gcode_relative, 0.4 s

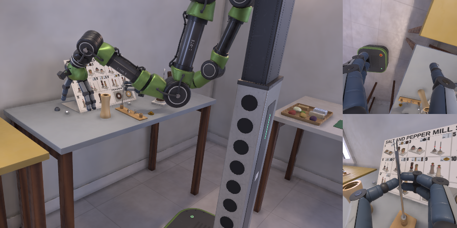R 669 -89 148, 94 34 4, 34 -94 -2, 2, tips 0 -10 129, 12 9 130, -12 9 130. L 438 449 229, 0 0 -100, 100 0 0, 126, tips 0 75 145, 12 -74 147, -12 -74 147. Base. Camera -392 1192 605, 46 -82 -35, -85 -52 9

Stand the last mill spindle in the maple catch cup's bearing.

T1 G91 G1 X0.2 Y0.0 Z4.6 A0.0 B0.0 C0.0 S0.0
